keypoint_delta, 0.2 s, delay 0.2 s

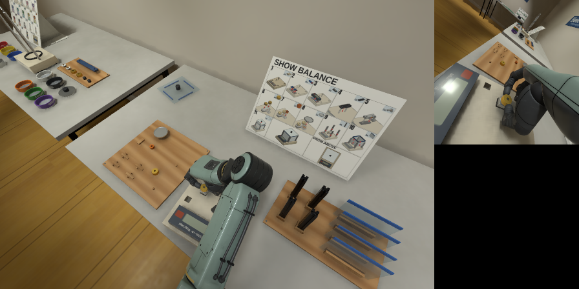R -55 610 293, -5 100 3, -76 -6 65, 6, tips 14 38 129, 31 73 131, 8 53 86, -13 50 76. Base. Camera 661, -2 79 61, 100 3 0

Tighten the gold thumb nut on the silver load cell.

R501500500496500504504501497t510504498i494497498m500500500r500500500 B500500500
